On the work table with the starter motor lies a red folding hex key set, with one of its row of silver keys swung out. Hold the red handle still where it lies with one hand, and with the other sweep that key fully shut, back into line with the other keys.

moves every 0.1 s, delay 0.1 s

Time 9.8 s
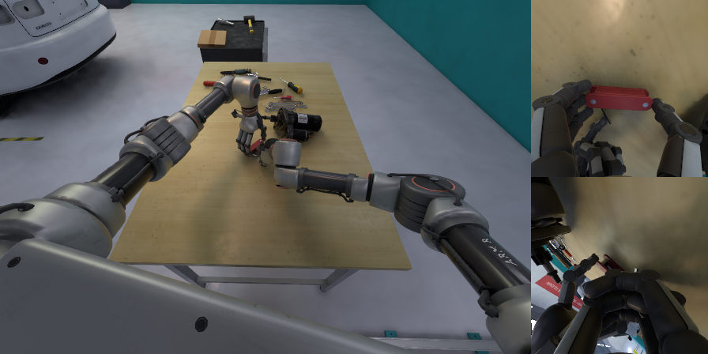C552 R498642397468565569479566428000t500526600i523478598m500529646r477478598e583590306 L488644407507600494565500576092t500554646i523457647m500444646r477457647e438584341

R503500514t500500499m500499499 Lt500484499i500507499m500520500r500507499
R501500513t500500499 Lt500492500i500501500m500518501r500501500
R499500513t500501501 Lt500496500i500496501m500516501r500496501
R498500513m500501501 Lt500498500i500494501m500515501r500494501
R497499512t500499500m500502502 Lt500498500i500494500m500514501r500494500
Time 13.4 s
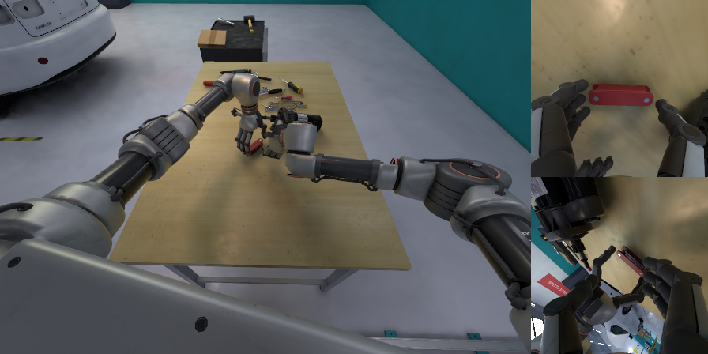C552 R506623391468565570479567429079t500452645i523548647m500549647r477548647e597579306 L488639407507600494565500576110t500566644i523442647m500438646r477442647e437582341

R503492493t500478500i500519500m500519500r500519500 L499463501
R503495496t500482499i500516499m500516499r500516499 L498465501t500503501i500492500m500495500r500492500
R501497498t500489499m500510499 L499472501t500503500
Rm500505500 L499482501
R500499500t500497499i500501500r500501500 L499491501
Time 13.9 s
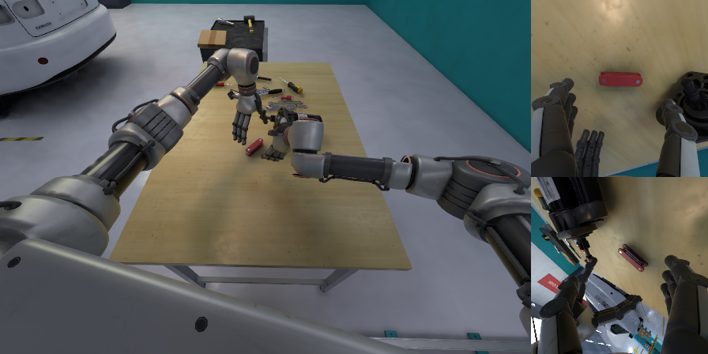C552 R507619388468565569479566428126t500427645i523573646m500573646r477573646e600577306 L487622407507600495565500576126t500575645i523426647m500426647r477426647e435575344

Rt500498500 L500496501
R500500500
hold
hold
hold
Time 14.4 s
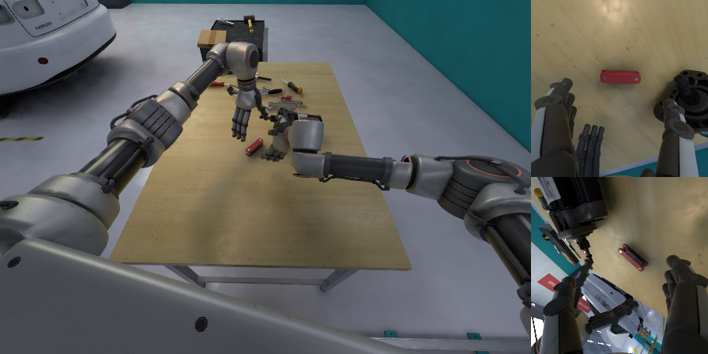C552 R507619388468565569479566428126t500424645i523574646m500574647r477574646e600577306 L487620407507600494565500576126t500576645i523426647m500426647r477426647e435574344

hold
hold
hold
hold
hold
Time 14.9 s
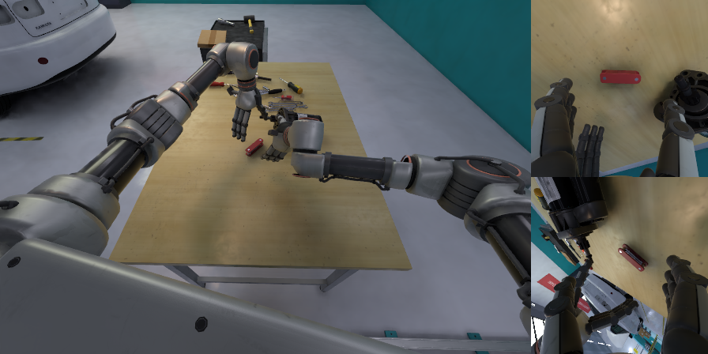C552 R507619388468565569479566428126t500424645i523574646m500574647r477574646e600577306 L487620407507600494565500576126t500576645i523426647m500426647r477426647e435574344

hold
